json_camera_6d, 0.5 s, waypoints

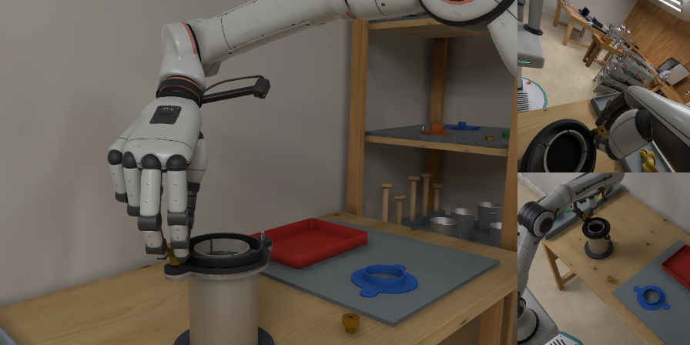R -108 91 684, -2 99 15, -17 14 -97, 17, tips 21 46 176, 34 84 178, 8 85 178, -14 61 79, -31 60 72. Base. Camera 404, 0 -98 -18
{"arm": {"position": [-0.108, 0.091, 0.684], "rotation": [0.985, 0.041, -0.166, -0.171, 0.143, -0.975], "gripper": 0.017, "thumb": [0.021, 0.046, 0.176], "index": [0.034, 0.084, 0.178], "middle": [0.008, 0.085, 0.178], "ring": [-0.014, 0.061, 0.079], "little": [-0.031, 0.060, 0.072]}, "base": [0.000, 0.000, 0.000]}

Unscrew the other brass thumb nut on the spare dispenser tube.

{"arm": {"position": [-0.109, 0.083, 0.682], "rotation": [0.891, 0.081, -0.447, -0.454, 0.125, -0.882], "gripper": 0.024, "thumb": [0.021, 0.043, 0.177], "index": [0.034, 0.087, 0.178], "middle": [0.008, 0.090, 0.178], "ring": [-0.014, 0.062, 0.079], "little": [-0.030, 0.060, 0.072]}, "base": [0.000, 0.000, 0.000]}
